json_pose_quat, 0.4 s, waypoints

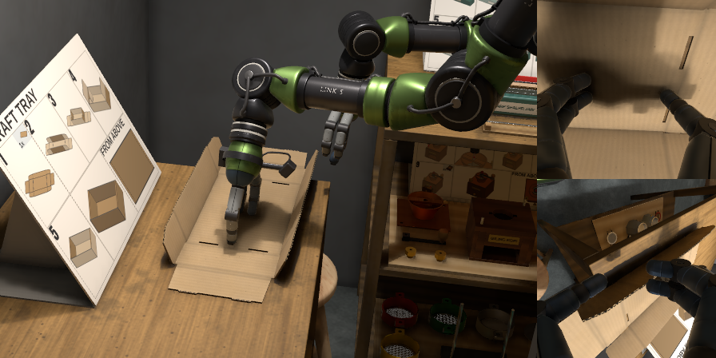R 394 -58 875, 17 63 -76, 9 76 64, 40, tips 0 -29 130, 12 28 131, -12 28 131. L 543 126 839, 4 -2 -100, 12 99 -1, 79, tips 0 48 145, 12 -48 146, -12 -47 147. Camera 404 1418 1642, 6 -87 -48, -99 -10 6
{"right": {"position": [0.394, -0.058, 0.875], "rotation": [0.063, 0.073, 0.936, 0.339], "gripper": 0.040, "thumb": [0.000, -0.029, 0.130], "index": [0.012, 0.028, 0.131], "middle": [-0.012, 0.028, 0.131]}, "left": {"position": [0.543, 0.126, 0.839], "rotation": [0.019, 0.058, 0.998, -0.007], "gripper": 0.079, "thumb": [0.000, 0.048, 0.145], "index": [0.012, -0.048, 0.146], "middle": [-0.012, -0.047, 0.147]}}

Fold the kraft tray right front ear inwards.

{"right": {"position": [0.432, -0.066, 0.873], "rotation": [0.056, 0.056, 0.937, 0.340], "gripper": 0.039}, "left": {"position": [0.539, 0.127, 0.831], "rotation": [0.017, 0.061, 0.998, 0.000], "gripper": 0.064, "thumb": [0.000, 0.045, 0.145], "index": [0.012, -0.044, 0.148]}}
